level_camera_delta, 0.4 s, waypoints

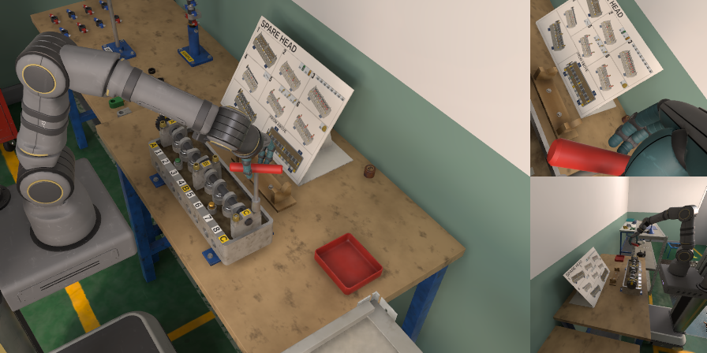R -4 821 830, 0 100 0, 56 0 83, 35, tips 13 14 105, 17 62 106, 3 61 105. Base. Camera 1101, 1 72 70, 100 -2 0

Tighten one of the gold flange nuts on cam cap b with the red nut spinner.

R498498498500430499484t500509500i500489500m500492500
